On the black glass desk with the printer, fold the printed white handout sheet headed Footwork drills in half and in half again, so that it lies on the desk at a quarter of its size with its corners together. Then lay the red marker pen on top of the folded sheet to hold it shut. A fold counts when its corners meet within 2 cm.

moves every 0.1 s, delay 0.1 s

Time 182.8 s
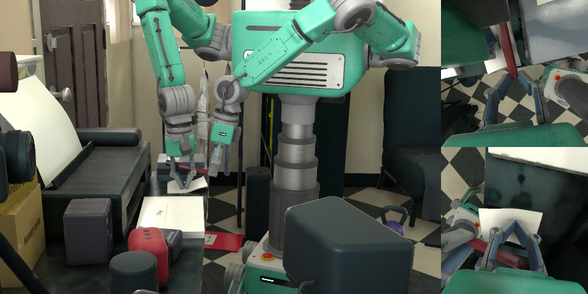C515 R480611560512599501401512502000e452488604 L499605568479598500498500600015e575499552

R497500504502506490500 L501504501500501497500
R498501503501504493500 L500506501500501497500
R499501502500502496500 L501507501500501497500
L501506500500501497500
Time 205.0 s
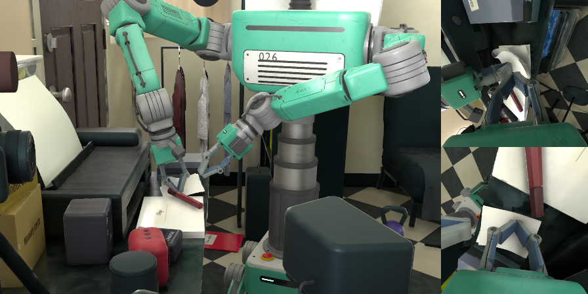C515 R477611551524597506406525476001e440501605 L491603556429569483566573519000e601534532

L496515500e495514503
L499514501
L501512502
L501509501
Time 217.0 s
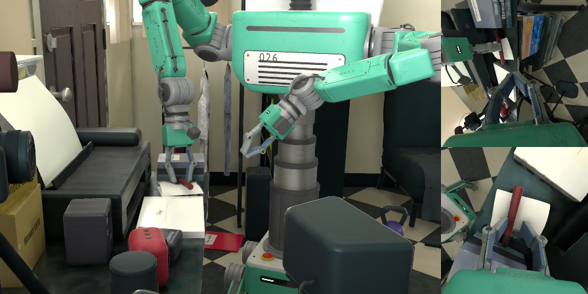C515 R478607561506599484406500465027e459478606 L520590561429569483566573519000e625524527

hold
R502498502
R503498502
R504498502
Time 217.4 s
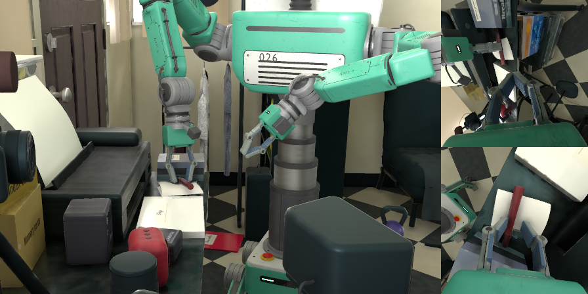C515 R479607561506599484406500465027e460478606 L520590561429569483566573519000e625524527

hold
R502499501
hold
hold
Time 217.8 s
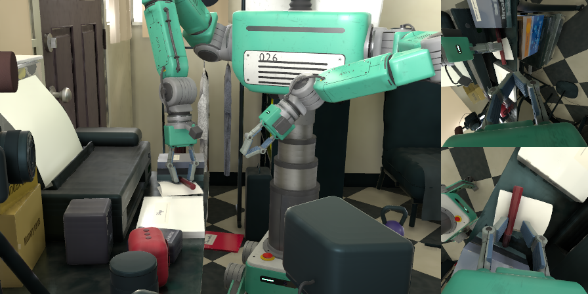C515 R480607561506599484406500465027e461477605 L520590561429569483566573519000e625524527

hold
R501500501 L493502500
R501502500501500500500 L486506500
R501503500 L483508500500499500500
R501503500500500500473 L482508500
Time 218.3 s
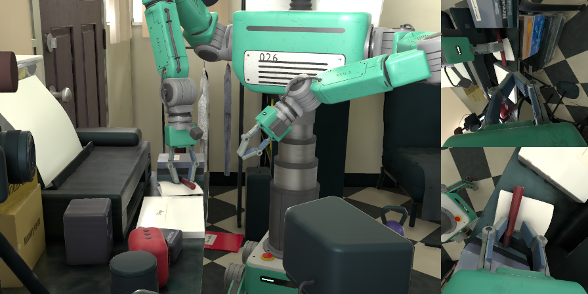C515 R480608561506599485406500465027e460479605 L516592560429569483566573519000e620526527

R501501501500500501500 L483507500
L483507499
L483507499
L483507500500499500500e486512503
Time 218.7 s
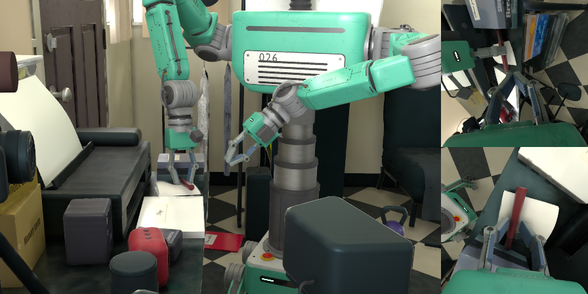C515 R480608561505599485406500465016e461479604 L507596560430569483566573519000e613529529

Re492505500 L484507500e486512504
R501499501 L485507500
L490503500
hold
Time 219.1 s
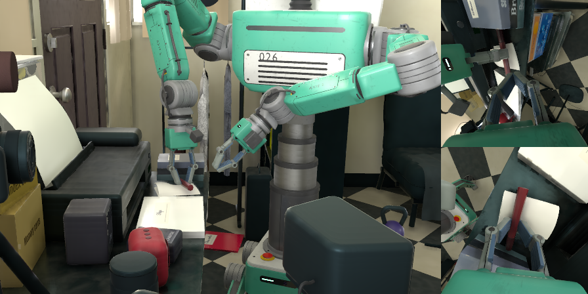C515 R480608561505599485406500465015e460479604 L500599559430569482566572520000e607532530

hold
hold
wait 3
L502499501
hold
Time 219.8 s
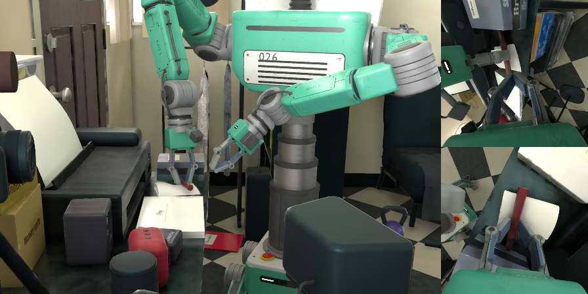C515 R480608561505599485406500465015e460479604 L500599559430569482566572520000e607532530

hold
L501498500
hold
L496500499499499501500
L488504498499498503500
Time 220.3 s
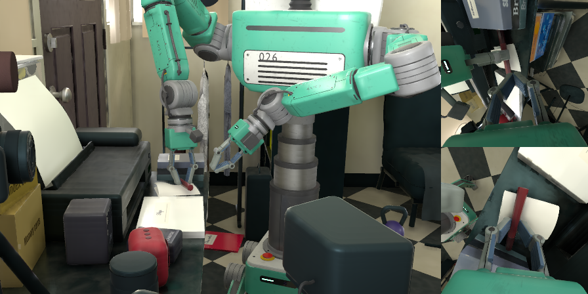C515 R480608561505599485406500465015e460479604 L500599559429568481565573520000e607533530

L482506497499498503500
L481506496499498503500
L483506496499498504500
L486507497499498503500
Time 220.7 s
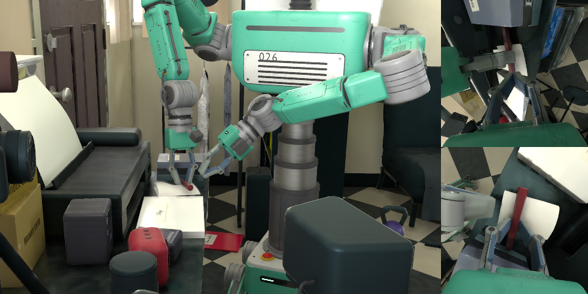C515 R480608561505599485406500465015e460479604 L491603557427565478561576521000e602539532

L491509497499498502500
L495511499
L499511500
L501509500
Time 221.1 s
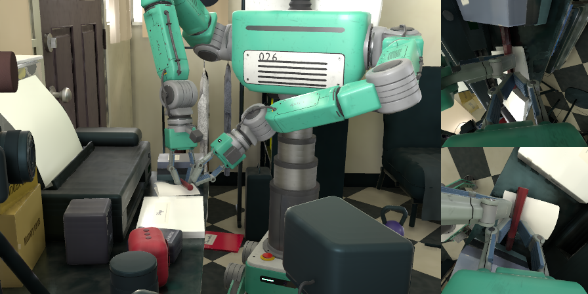C515 R480608561505599485406500465015e460479604 L488608556426564477560577521000e599543534

L501508500
L501508501
L501506501
hold
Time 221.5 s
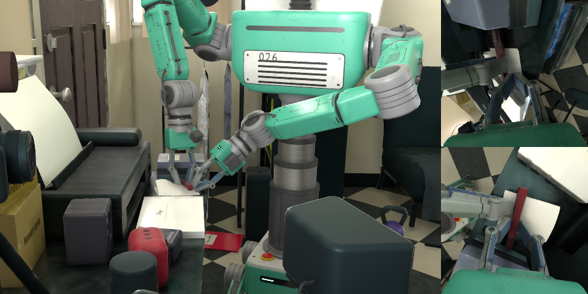C515 R480608561505599485406500465015e460479604 L488611556426563476559578521000e599546534

hold
hold
hold
R501494499502500500500
R501490498504500501500
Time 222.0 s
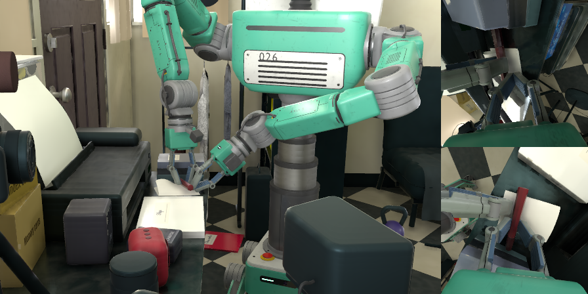C515 R480608561505599486406500465015e459479605 L488611556426563476559578521000e599546534

R500488498505500502500
R500489498506500503500 L502503501
R498491499507500503500 L504503502
R497493499508500503500 L506502503
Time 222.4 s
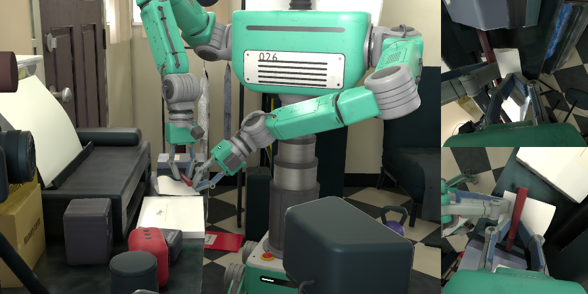C515 R479604560501600495406500465015e455480606 L488611556426563476559578521000e599546534

R499495499 L507502503
R501497500502500500500 L507502503
L507502504
L507502504
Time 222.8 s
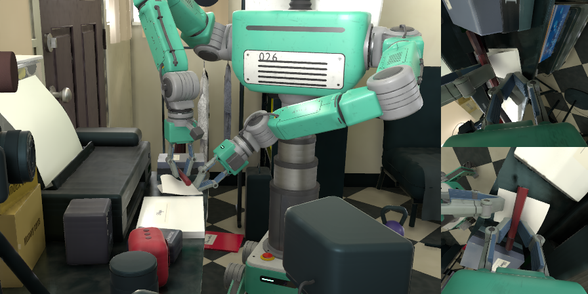C515 R479603560501600500406500465015e454482606 L490611558426563477559578521000e601546534

L507502503
L507502503
hold
hold
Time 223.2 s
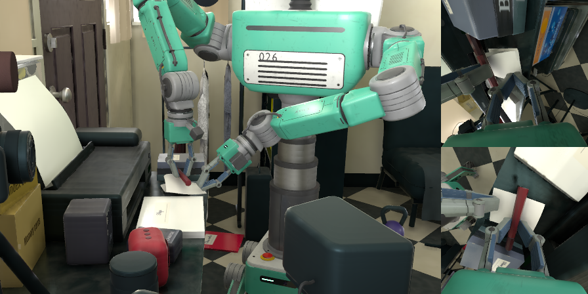C515 R479603560501600500406500465015e454482606 L492611558426563476559578521000e602547533

hold
R501503501497501500500 L502502502
R502507502494501498500 L501502504
R502509502492500498500
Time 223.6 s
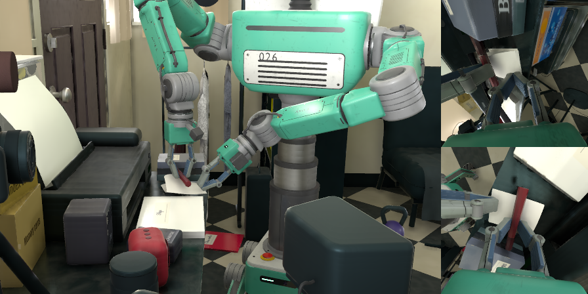C515 R479605560502600496406500466015e455481606 L492611559426563476559578521000e602547534

R502508503493499498500
R503507503
R502506502
R501504503
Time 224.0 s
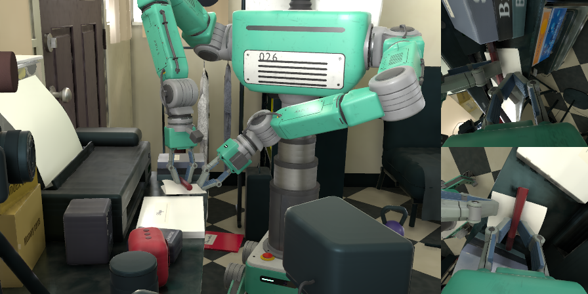C515 R479608561504599489406500465015e458481604 L492611559426563476559578521000e601547534

R500502503501500500500
R500501504502500501500
R499501504 L501501501
L502496501e503501499
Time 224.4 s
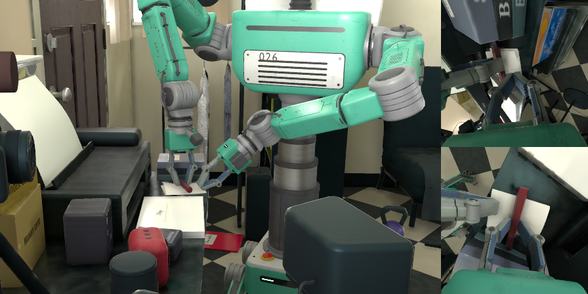C515 R479609562503600491406500465015e458481604 L492611559426563476559578521000e601547534

R500500502501501500500 L502490501e503496498
L505484501
R501500501 L510479502501500499500
L520475504501500498500
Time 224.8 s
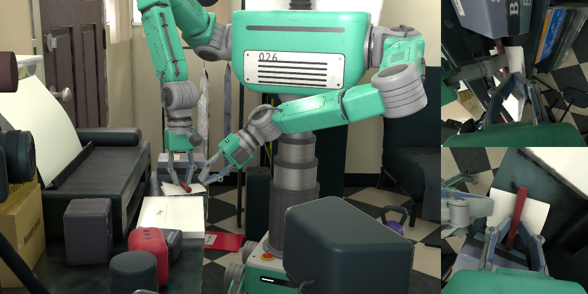C515 R479609562503600492406500466015e457482604 L494605560427564477560577522000e603543532

L528472506501500498500
L534473506501500497500
L538476506501500497500
L542479505501500497500e534482492
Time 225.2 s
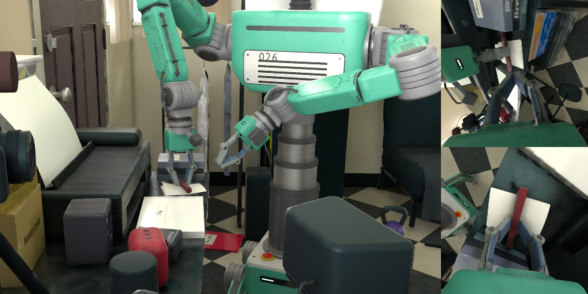C515 R479609562503600492406500466015e457482604 L508594562429567478563574523000e613532529

L542482505
L527488503
L510495501500500499500
hold
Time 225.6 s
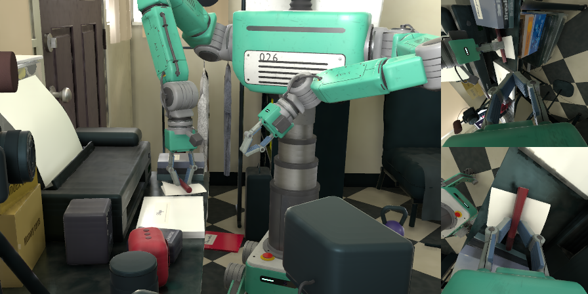C515 R479609562503600492406500466015e457482604 L520589563430568478564573523000e623528527

hold
hold
hold
R500499501499499500500
R500498501497499499500
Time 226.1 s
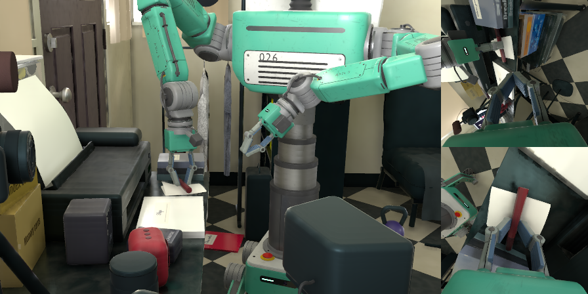C515 R479609562503600491406500465015e457481604 L520590563431569478565573523000e622528527

R501497501496500499500
R501497502496500499500
R501497501496500499500
R500497501497500498500
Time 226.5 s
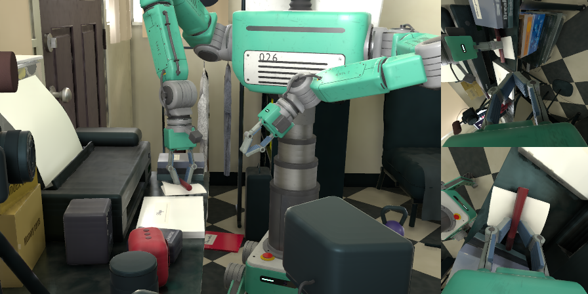C515 R479609562505599485406500465015e460479605 L520590563431569478565573523000e622528527

R501497501498500499500
R500498501
hold
hold
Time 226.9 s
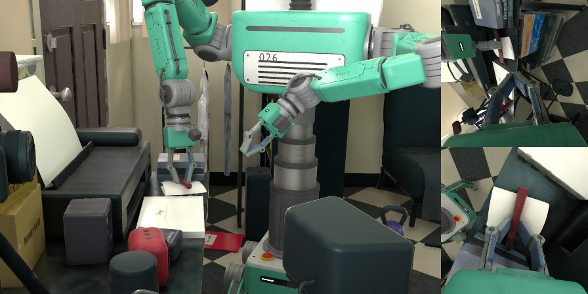C515 R479608562506598484406500465015e461478605 L520590563431569478565573523000e622528527

R501499501500500500510
hold
hold
hold
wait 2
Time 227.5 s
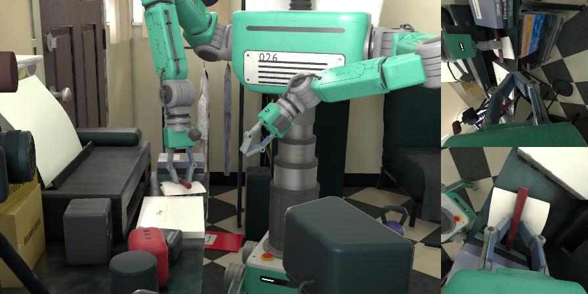C515 R479608562506598484406500465025e461478605 L520590563431569478565573523000e622528527

hold
hold
hold
hold
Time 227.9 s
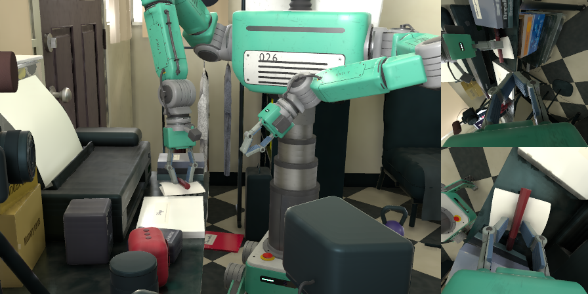C515 R479608562506598484406500465025e461478605 L520590563431569478565573523000e622528527

hold
R500497501
hold
R501497501
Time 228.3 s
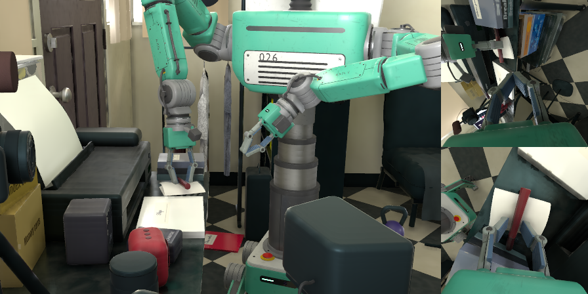C515 R479608562506598484406500465025e460478605 L520590563431569478565573523000e622528527

hold
hold
hold
hold
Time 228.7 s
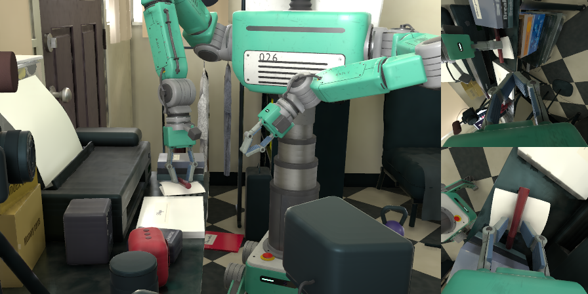C515 R479608562506598484406500465025e460478605 L520590563431569478565573523000e622528527

hold
hold
hold
hold
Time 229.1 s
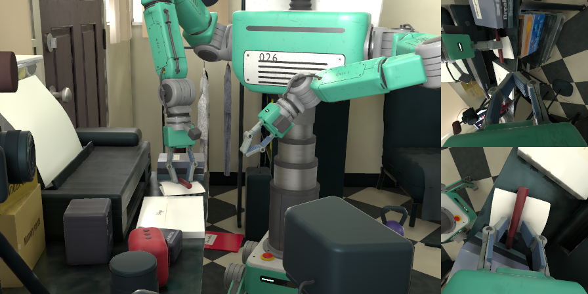C515 R479608562506598484406500465025e460478605 L520590563431569478565573523000e622528527

hold
hold
hold
hold
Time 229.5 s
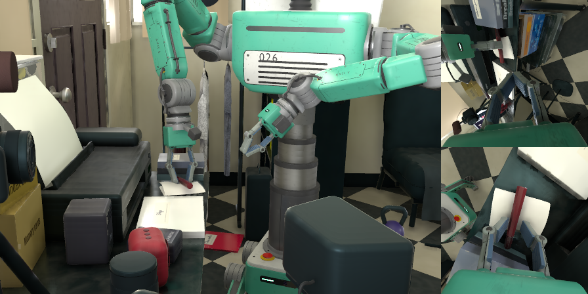C515 R479608562506598484406500465025e460478605 L520590563431569478565573523000e622528527

hold
hold
hold
hold
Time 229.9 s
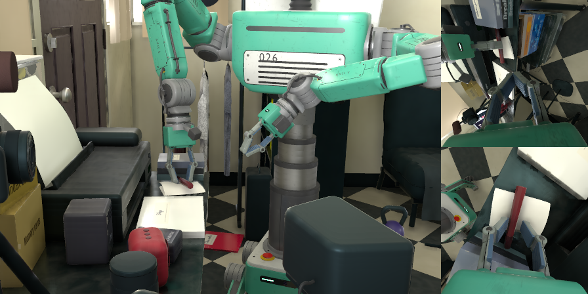C515 R479608562506598484406500465025e460478605 L520590563431569478565573523000e622528527

hold
hold
hold
hold
